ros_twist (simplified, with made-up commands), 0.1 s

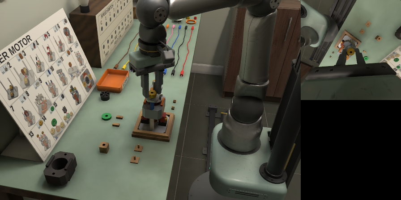R 341 230 159, 0 0 -100, 76 65 0, 29. Camera 210 873 597, 17 -80 -58, -98 -20 0

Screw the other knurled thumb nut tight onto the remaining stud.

twist: {linear: {x: 0.000, y: 0.000, z: 0.000}, angular: {x: 0.00, y: 0.01, z: 2.04}}
gripper: {position: 0.029}
